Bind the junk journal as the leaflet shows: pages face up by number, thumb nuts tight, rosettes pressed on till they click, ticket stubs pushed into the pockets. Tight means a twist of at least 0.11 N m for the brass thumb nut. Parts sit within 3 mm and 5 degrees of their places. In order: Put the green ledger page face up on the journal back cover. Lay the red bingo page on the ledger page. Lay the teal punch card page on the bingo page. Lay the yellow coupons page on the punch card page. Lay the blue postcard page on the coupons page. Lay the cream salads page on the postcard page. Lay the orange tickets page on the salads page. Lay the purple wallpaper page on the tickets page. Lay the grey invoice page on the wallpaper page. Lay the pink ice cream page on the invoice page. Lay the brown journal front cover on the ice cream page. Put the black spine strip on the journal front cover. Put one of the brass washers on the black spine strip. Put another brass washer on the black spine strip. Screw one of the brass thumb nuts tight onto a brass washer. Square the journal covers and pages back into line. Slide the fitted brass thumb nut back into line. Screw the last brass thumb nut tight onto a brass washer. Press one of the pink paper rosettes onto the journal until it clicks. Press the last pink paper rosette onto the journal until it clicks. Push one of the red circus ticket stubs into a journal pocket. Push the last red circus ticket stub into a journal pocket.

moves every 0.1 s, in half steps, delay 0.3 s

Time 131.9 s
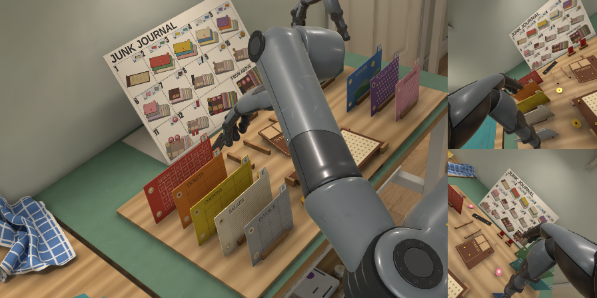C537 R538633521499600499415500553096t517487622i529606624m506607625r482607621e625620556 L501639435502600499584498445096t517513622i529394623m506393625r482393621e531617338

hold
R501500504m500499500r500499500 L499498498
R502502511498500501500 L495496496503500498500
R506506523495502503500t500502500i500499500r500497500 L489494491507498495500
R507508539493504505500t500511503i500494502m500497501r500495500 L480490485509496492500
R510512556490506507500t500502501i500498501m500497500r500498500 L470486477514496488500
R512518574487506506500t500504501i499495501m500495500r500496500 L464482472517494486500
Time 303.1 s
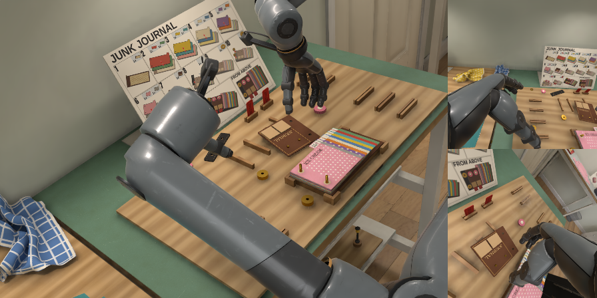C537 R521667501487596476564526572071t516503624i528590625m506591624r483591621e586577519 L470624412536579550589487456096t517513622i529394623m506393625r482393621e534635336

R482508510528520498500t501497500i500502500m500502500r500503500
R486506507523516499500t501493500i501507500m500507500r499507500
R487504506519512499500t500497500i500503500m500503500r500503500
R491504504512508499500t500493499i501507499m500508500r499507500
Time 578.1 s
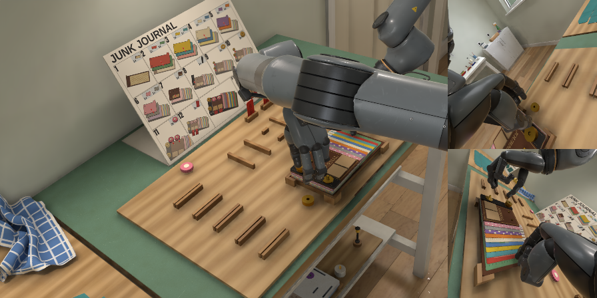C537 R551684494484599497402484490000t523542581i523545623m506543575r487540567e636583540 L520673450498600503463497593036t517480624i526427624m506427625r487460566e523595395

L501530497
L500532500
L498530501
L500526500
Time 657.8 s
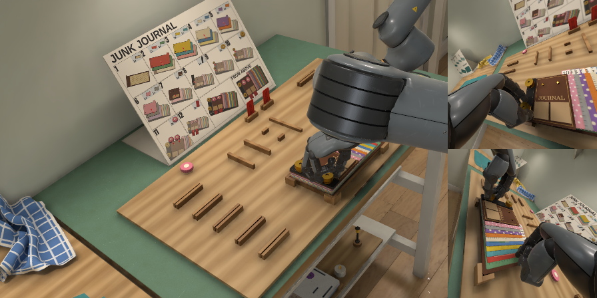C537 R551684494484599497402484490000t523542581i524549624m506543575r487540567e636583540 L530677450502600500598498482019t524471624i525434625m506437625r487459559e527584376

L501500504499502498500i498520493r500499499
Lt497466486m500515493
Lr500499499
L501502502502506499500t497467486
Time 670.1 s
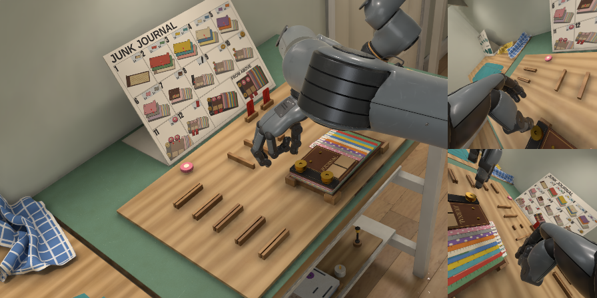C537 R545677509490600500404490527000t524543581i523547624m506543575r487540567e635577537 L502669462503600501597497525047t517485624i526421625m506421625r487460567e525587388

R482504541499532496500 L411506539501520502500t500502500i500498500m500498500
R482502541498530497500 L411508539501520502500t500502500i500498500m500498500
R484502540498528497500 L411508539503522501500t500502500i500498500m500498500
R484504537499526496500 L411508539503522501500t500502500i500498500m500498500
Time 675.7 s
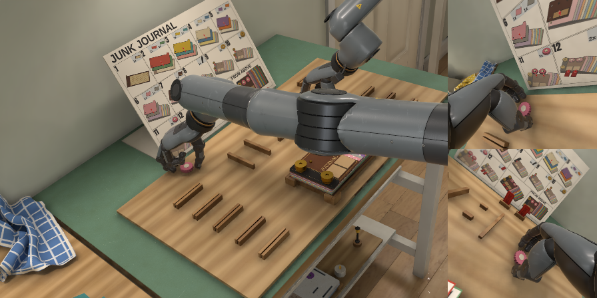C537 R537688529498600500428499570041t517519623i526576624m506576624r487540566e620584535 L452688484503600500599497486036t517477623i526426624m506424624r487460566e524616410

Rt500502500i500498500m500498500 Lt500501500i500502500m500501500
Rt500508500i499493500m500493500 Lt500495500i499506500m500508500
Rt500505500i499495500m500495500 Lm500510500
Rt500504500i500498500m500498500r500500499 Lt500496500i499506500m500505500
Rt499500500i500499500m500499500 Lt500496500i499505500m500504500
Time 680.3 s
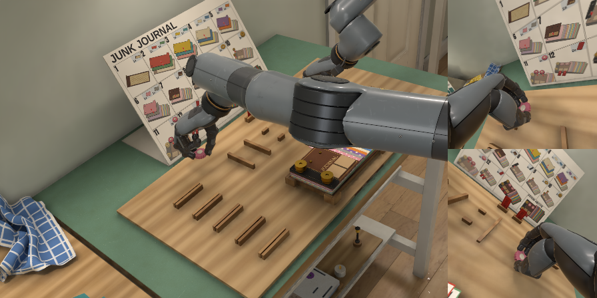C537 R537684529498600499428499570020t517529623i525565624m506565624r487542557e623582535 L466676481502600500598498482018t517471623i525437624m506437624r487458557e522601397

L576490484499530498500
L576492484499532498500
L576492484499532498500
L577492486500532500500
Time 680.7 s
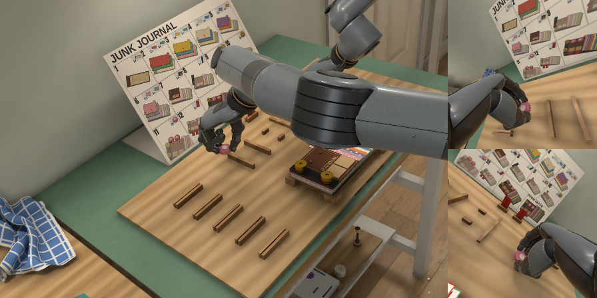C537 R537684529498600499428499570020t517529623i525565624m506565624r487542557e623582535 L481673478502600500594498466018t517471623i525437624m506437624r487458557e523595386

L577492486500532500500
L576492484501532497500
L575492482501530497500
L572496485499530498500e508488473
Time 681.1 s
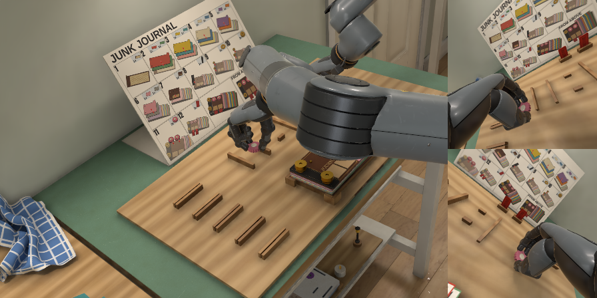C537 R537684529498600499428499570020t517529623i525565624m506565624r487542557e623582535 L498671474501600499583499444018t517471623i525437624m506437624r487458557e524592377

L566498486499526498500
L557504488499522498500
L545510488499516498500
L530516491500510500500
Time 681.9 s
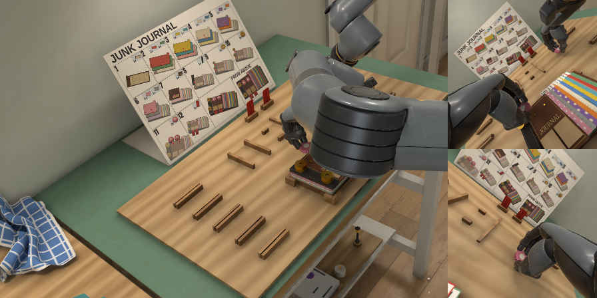C537 R537684528498600500428499570020t517529623i525565624m506565624r487542557e622582535 L522673469501600499560498420018t517471623i525437624m506437624r487458557e526590369

L499512498
L500506500
L500502500
hold
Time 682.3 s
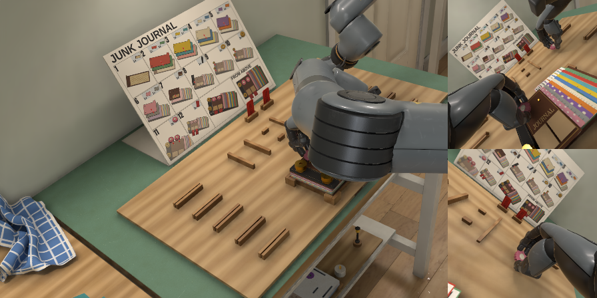C537 R537684529498600500428499570020t517529623i525565624m506565624r487542557e622582535 L523677468502600498560497420018t517471623i525437624m506437624r487458557e525592369

L500500500
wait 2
L500500500
L500502500
L500504500
L500504500
L500504500
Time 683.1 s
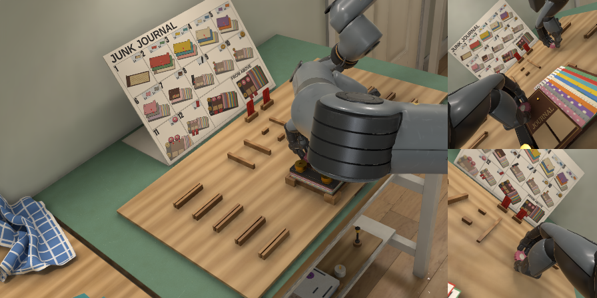C537 R537684529498600500428499570020t517529623i525565624m506565624r487542557e622582535 L523677468502600498560497420018t517471623i525437624m506437624r487458557e525592369

L500504500
hold
L500502500
L500504500
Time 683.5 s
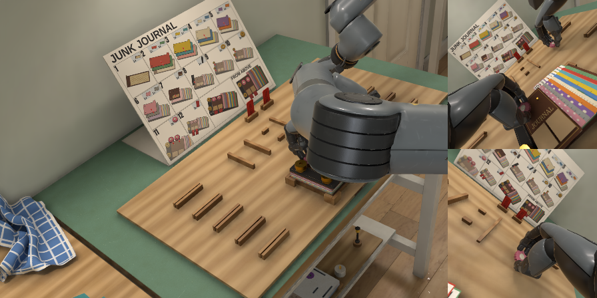C537 R537684529498600500428499570020t517529623i525565624m506565624r487542557e622582535 L523678468502600498560497420018t517471623i525437624m506437624r487458557e525592370

L502504499
hold
L500502500
hold
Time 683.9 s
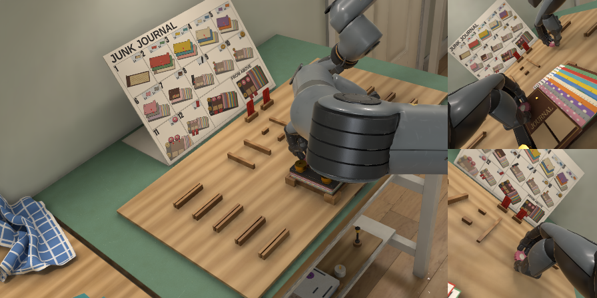C537 R537684529498600500428499570020t517529623i525565624m506565624r487542557e622582535 L523679468502600498560497420018t517471623i525437624m506437624r487458557e525593370

L500502500
hold
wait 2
L500502500t500487496i500505499r500499499
L500504500
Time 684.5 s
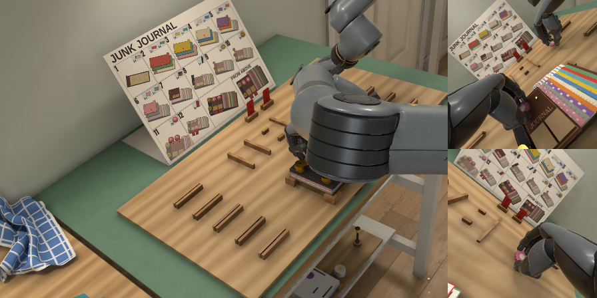C537 R537684528498600500428499570020t517529623i525565624m506565624r487542557e622582535 L523679468502600498560497420018t517471623i525437624m506437624r487458557e525593370

hold
Ri499494499r500501499 L499504498t502487497i500506499m500507498
Rt501513496 L499506498
hold
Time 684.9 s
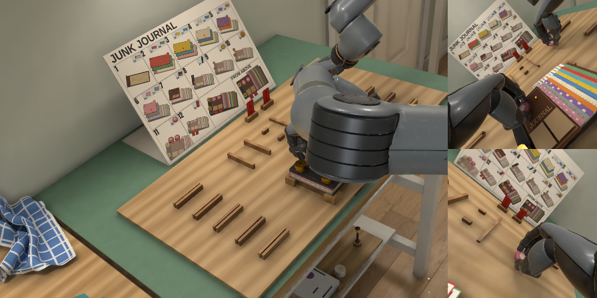C537 R537684528498600500428499570015t517532623i525563624m506564624r487542557e622582535 L523680468502600498560497420016t516469622i525437624m506437624r486457556e525593370

Ri499493498m500492497 Lt501486496i499507498m500508497
Lt501486496
hold
hold
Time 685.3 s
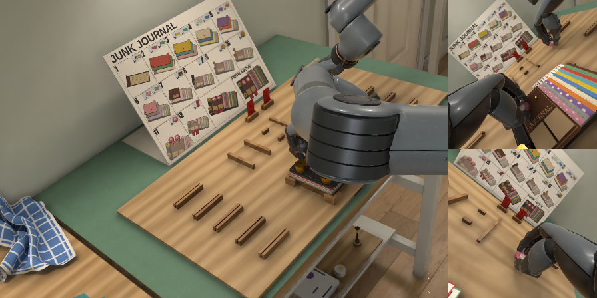C537 R537684528498600500428499570015t517532623i525563624m506565624r486543556e622582535 L523680468502600498560497420015t517469623i525438624m506437624r486457556e525593370

hold
hold
Rt501514496 Lt501487496
hold
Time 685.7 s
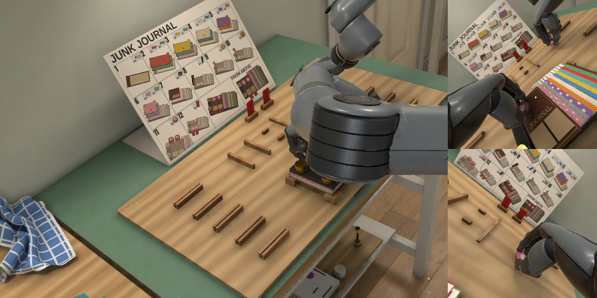C537 R537684528498600500428499570015t517532623i525561624m506565624r486543556e622582535 L523680468502600498560497420015t517469623i525439624m506438624r486457556e525593370

hold
Lt501487497
Rm500491497 Lm500507498
hold
hold
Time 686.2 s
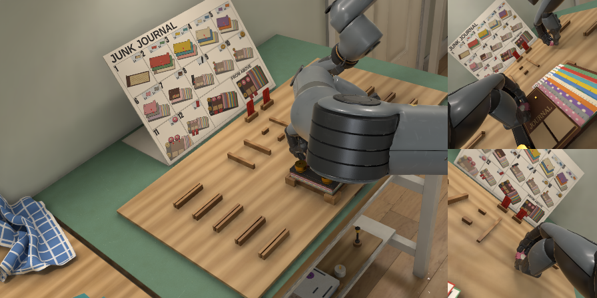C537 R537684528498600500428499570015t516532623i525561624m506565624r486543556e622582535 L523680468502600498560497420015t517470623i525439624m506438624r486457556e525593370

Lt501489497i500505499
Lt501490497i500504499m500506498
Lt501492498i500503499
Rt502512496 Lt500493499m500505499r500500501
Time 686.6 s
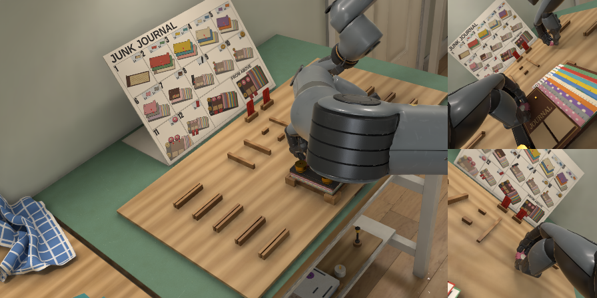C537 R537684528498600500428499570015t516532623i525561624m506566625r486543556e622582535 L523680468502600498560497420015t517470624i525439624m506438625r486457556e525593370

Rt501507498i500500501m500491497 Lt500494499i500502500m500503499r500501501
Rt499489503i501506502m500503502r500498508 Lr500501502
Rt499488504 Lm500502499
Lt500495499i500501500r500501502
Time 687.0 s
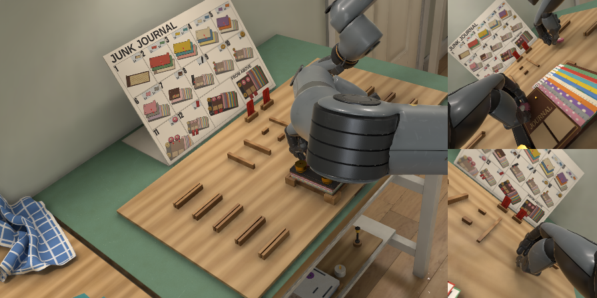C537 R537684528498600500428499570000t518543620i524557623m506558622r486543556e622582535 L523680468502600498560497420016t517471624i525439624m506438625r486457557e525593370

Rr500499505 Lt500496499i500502499m500504499r500501502
Lt500497499r500501503
Li500501500m500503500r500501503
Lt500496499i500501500r500500503
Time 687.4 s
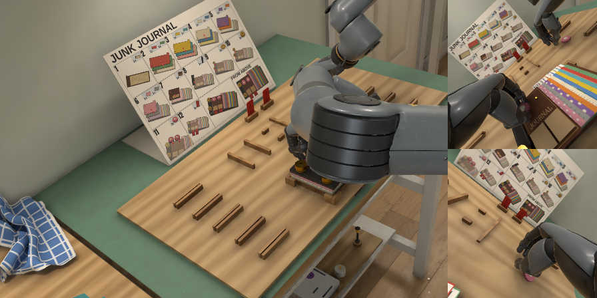C537 R537684528498600500428499570013t517532623i525562624m506562624r487541564e622582535 L523680468502600498560497420017t517471624i525438625m506437625r487458559e525593370

L499504498t501491498i500502500m500504499r500500501
L500502500r500499499
L500500500t501493498i500503499r500499498
L500498500t500494499i500502499m500502499
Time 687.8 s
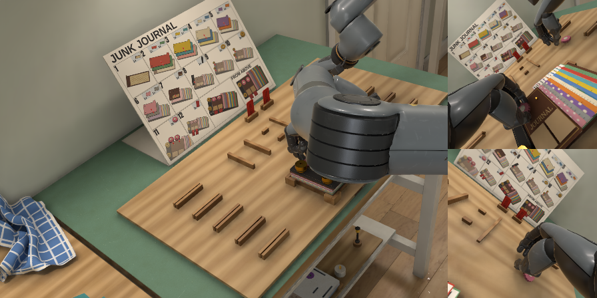C537 R537684528498600500428499570014t517531624i525562624m506562624r487540567e622582535 L523679468502600498560497420017t517472624i525439625m506438625r487459562e525593370

Lt500495499i500501499r500500499
L500498500t500494499i500503499m500504498
L500498500t500493498m500505498
Lt500491498i500504499m500506498r500500499
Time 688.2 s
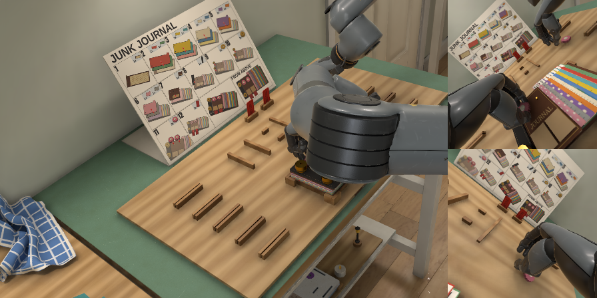C537 R537684529498600500428499570014t517531624i525562624m506562624r487540567e622582535 L523679468502600498560497420016t517471624i525438625m506438625r487458561e525593370

Lr500499498
Lt501491498r500499497
Lt501492498
L500498500m500505498
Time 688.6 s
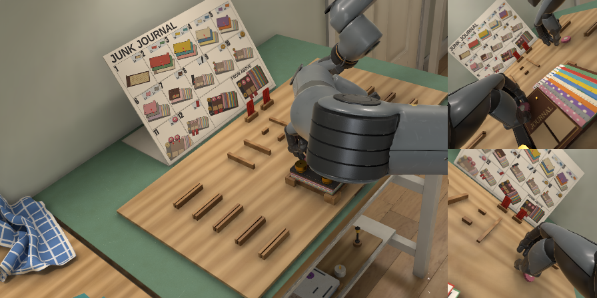C537 R537684528498600500428499570014t517531624i525562624m506562624r487540567e622582535 L523679468502600498560497420016t517471623i525439624m506438625r487458560e525593370

L500496500t500493499
L500494500t500494499i500503500m500504499r500500501
Li500502500r500501502
L502498499t500494499
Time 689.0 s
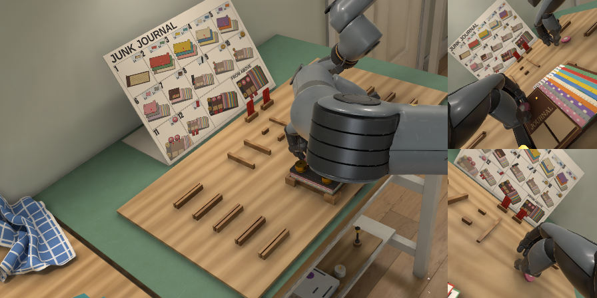C537 R537684529498600500428499570014t517531624i525562624m506562624r487540567e622582535 L523679468502600498560497420016t517471624i525439624m506438625r486457557e525593370

Lt500495499m500503499r500501502
L500500500t500496499i500501500r500501503
L500502500
L500506500t500497499r500500503
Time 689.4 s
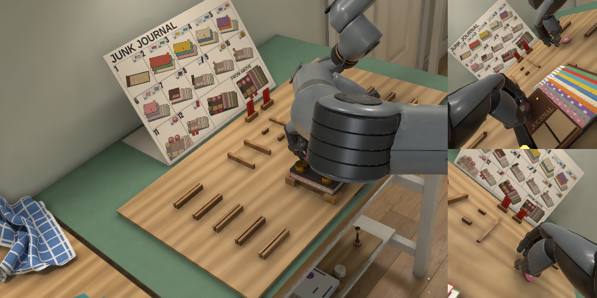C537 R537684529498600500428499570014t517531624i525562624m506562624r487540567e622582535 L523678468502600498560497420016t517471624i525439625m506438625r487458559e525593369

L500506500m500502499r500500502
L500506500r500500502
L500506500
Li500500499m500500499r500500502
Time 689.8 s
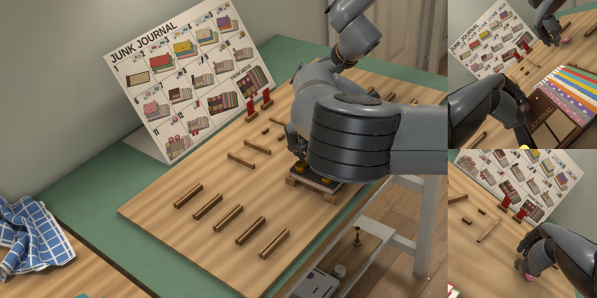C537 R537684529498600500428499570014t517531624i525562624m506562624r487540567e622582535 L523679468502600498560497420017t517472624i525438625m506438625r487459562e525593370

Li500501499m500502499
L500504500t500497500
Lt500494499
Lt501490498i500505499m500507498r500500498
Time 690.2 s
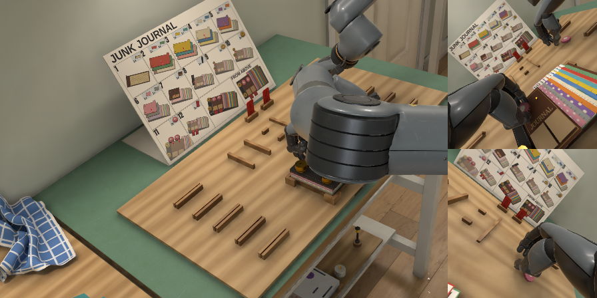C537 R537684528498600500428499570014t517531624i525562624m506562624r487540567e622582535 L523679468502600498560497420018t517472624i525438625m506437625r487459565e525593370

Lt501487497i500506499r500500497
Lt501489497
Li500503499m500504498r500500497
Lt501492498i500503499m500505498r500500497
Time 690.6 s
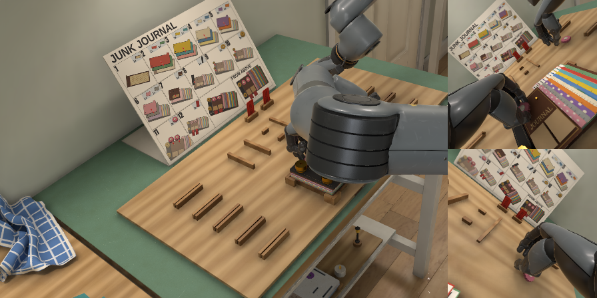C537 R537684528498600500428499570014t517531624i525562624m506562624r487540567e622582535 L523679468502600498560497420016t517471624i525439624m506438625r487459564e525593370

Lt500494498i500502499
Lt500495499i500501499m500502499r500499498
Li500502500m500504499r500499500
Lt501492499i500503500m500505499
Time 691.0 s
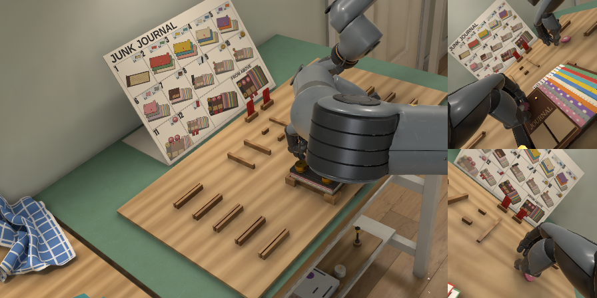C537 R537684528498600500428499570014t517531624i525562624m506562624r487540567e622582535 L523679468502600498560497420016t517470624i525439625m506437625r487459560e525593370

Lt501488497i500505499m500505498r500500499
Lt501490498m500507498
Lt500493498i500503499m500504498r500500499
Lt500498500i500499500m500501500r500500502
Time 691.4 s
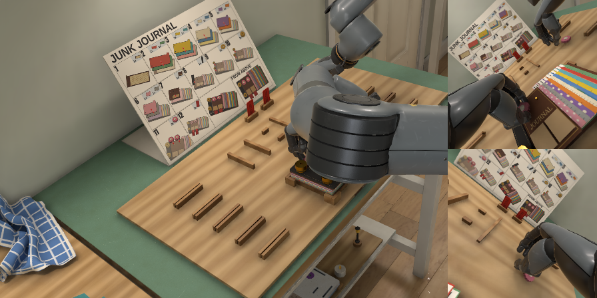C537 R537684528498600500428499570014t517531624i525562624m506562624r487540567e622582535 L523679468502600498560497420016t517471624i525438625m506438625r487458560e525593370

Lt500501500i500497500m500498500r500501504
Lt500503500i500495500m500496500r500501504
Lt500506500i501493500m500494500r500501504
Lt500510500i501490500m500489500r500500503
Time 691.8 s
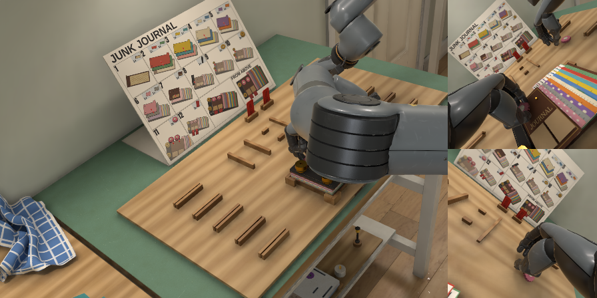C537 R537684528498600500428499570014t517531624i525562624m506562624r487540567e622582535 L523679468502600498560497420017t517471624i525438625m506437625r487458560e525593370

Lt500507500m500492500r500500503
Lt500504500
Lm500498500r500500502
hold
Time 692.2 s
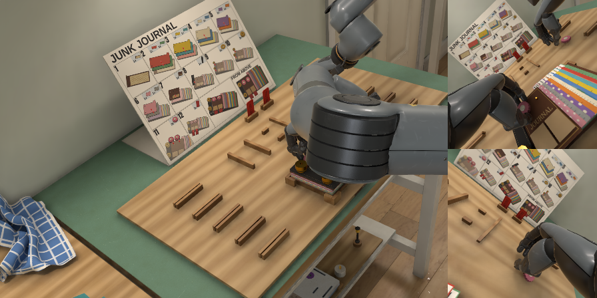C537 R537684528498600500428499570014t517531624i525562624m506562624r487540567e622582535 L523679468502600498560497420032t517478624i526429625m506429625r487459564e525593370

Lm500501500
hold
hold
hold
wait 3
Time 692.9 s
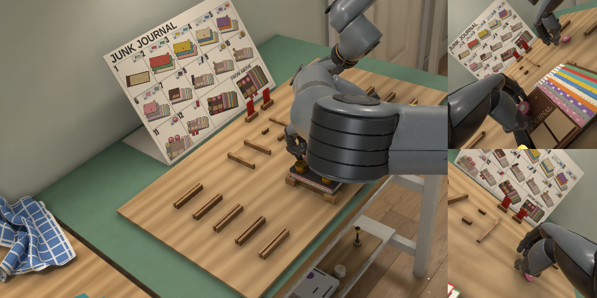C537 R537684528498600500428499570014t517531624i525562624m506562624r487540567e622582535 L523680468502600498560497420038t517481624i526426625m506427625r487459567e525593370

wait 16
L499498498
L501494497
L502488499
L502482499t500497500i500503500m500503500
L501484497i500502500m500502500
L499488498t500491499i500504500m500504499r500500498
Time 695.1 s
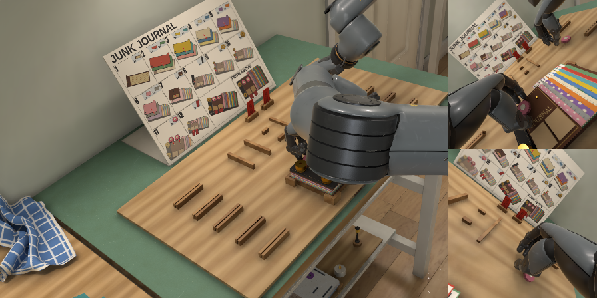C537 R537684529498600500428499570014t517531624i525562624m506562624r487540567e622582535 L523678468502600498560497420038t517480624i526426625m506426625r487459567e525593369

L500492500t500498500i500501500m500501500r500501500
Lt500501500i500501500
Lt500503500r500500501
Lt500498500i500503500m500503500
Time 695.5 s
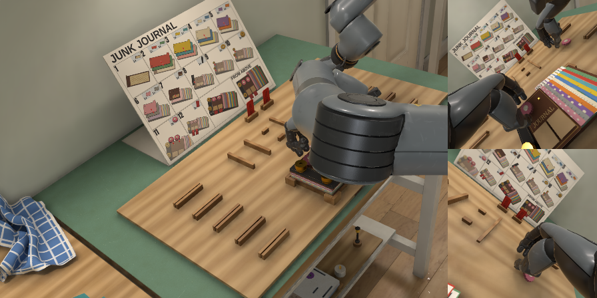C537 R537684528498600500428499570014t517531624i525562624m506562624r487540567e622582535 L523676467502600498560497420028t517474623i526429625m506430624r487460566e526592368

Lt500495500i500505500m500506500
hold
Lt500499500i500501500m500501500
Lt500494499i500503500m500503499r500500499
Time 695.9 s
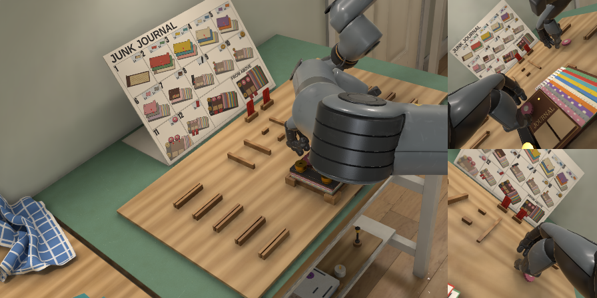C537 R537684529498600500428499570014t517531624i525562624m506562624r487540567e622582535 L523676467502600498560497420026t517475624i525432625m506432625r487460567e526592368

Lt500499500i500501500m500501500r500501500
Lt500495499i500503499m500504499r500500499
L500498500t500500501i500502500m500502500r500500501
Lt500497500i500504500m500505500
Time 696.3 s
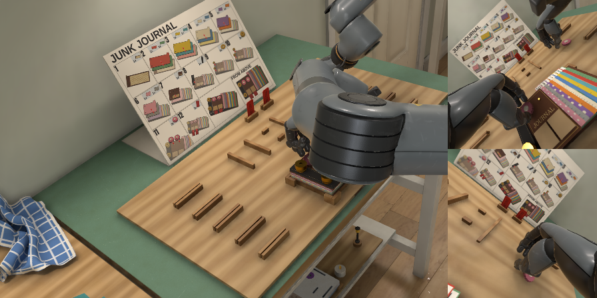C537 R537684529498600500428499570014t517531624i525562624m506562624r487540567e622582535 L523676467502600498560497420018t517470623i525435625m506436624r487460566e526592368

Lt500497500
Lt500496500i500505500
Lt500495499i500502499m500501499r500500499
Lt500500501i500501500m500501500r500500499
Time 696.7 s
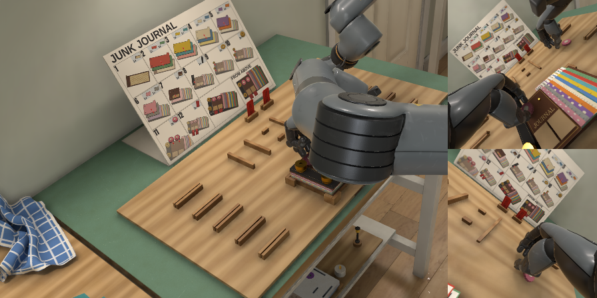C537 R537684529498600500428499570014t517531624i525562624m506562624r487540567e622582535 L523675467502600498560497420012t517468623i525438625m506440624r487460567e526592368

Lt500498500i500501500m500502500
Lt501494498i500504499m500504499r500500497
Lt500497500i500503500m500502500r500500501
Lt500497499i500501500m500501500r500500501
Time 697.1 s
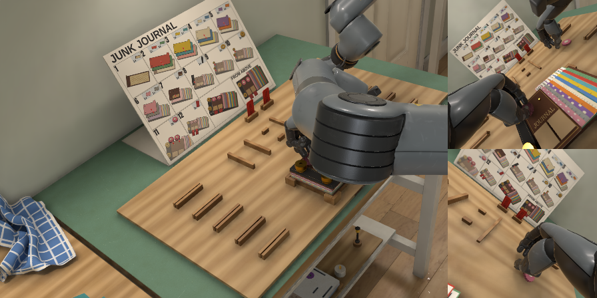C537 R537684529498600500428499570014t517531624i525562624m506562624r487540567e622582535 L523675467502600498560497420007t517465624i525441624m506442624r487460566e526592368

Lt499502501i500499501
Lt500499500i500501500m500501500
Lt501494498i500503499m500503499r500500498
Lt500499500i500501500m500501500r500500501
Lt500502501m500499501r500500501
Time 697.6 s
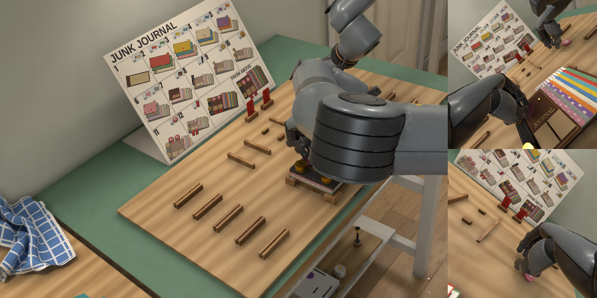C537 R537684529498600500428499570014t517531624i525562624m506562624r487540567e622582535 L523675467502600498560497420002t517462623i524443624m506444624r487460566e526592368

Lr500500501
hold
L500500500
hold
L498502501
L498504501
L498506501
hold
